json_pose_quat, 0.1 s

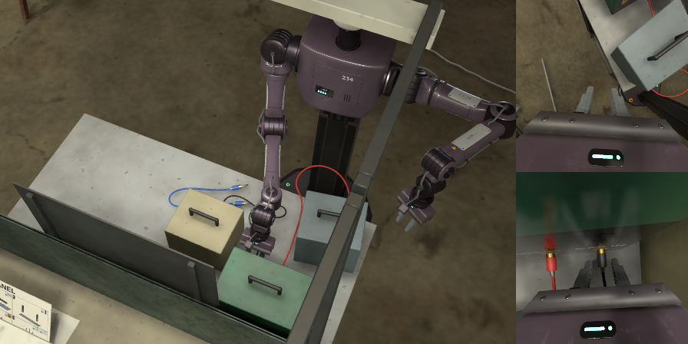R 632 -97 74, 40 -2 -91, -4 -100 0, 36. L 447 344 341, 17 -13 -98, -58 -82 1, 32. Base. Camera 1442 221 2046, -50 -19 -85, -36 93 0
{"right": {"position": [0.632, -0.097, 0.074], "rotation": [0.004, 0.978, -0.018, 0.206], "gripper": 0.036}, "left": {"position": [0.447, 0.344, 0.341], "rotation": [0.035, 0.948, -0.301, 0.099], "gripper": 0.032}, "base": [0.000, 0.000, 0.000]}

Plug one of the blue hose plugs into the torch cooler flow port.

{"right": {"position": [0.610, -0.098, 0.099], "rotation": [0.003, 0.979, -0.007, 0.204]}, "left": {"position": [0.447, 0.344, 0.342]}}
